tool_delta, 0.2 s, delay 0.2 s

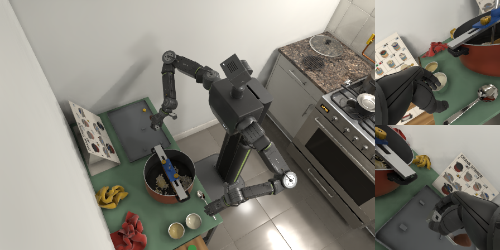R -102 1463 1032, 0 100 0, -88 0 -48, 18, tips 13 24 104, 20 55 105, 6 55 105, -9 36 47, -18 35 43. L 220 1497 535, -11 97 21, 88 0 48, 35, tips 13 -15 105, 18 -63 105, 3 -63 105, -10 -64 102, -24 -66 92. Base. Camera 1620, 5 81 59, 100 -6 0

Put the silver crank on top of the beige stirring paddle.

R586517437500500501485t503526489i498488496m499487495r500500500l500500500 L500500500500500500501t500500499i500500500m500500500r500500500l500500500 B500500500
